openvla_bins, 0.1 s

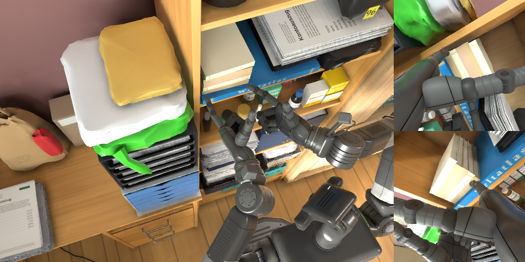R 130 -22 840, -99 14 -10, -17 -80 57, 71, tips 114 6 68, 27 144 96, 5 41 64, -10 37 58, -21 38 54. L 123 -56 857, 45 -85 28, 87 35 -35, 71, tips 114 -6 68, 27 -143 97, 5 -40 64, -10 -38 59, -21 -38 55. Camera 2215, 0 -39 -92

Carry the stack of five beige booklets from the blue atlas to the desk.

128 130 130 128 128 128 188 128 128 128 128 128 128 128 128 128 128 128 128 128 128 128 128 130 130 128 128 128 187 128 128 128 128 128 128 128 128 128 128 128 128 128 128 128
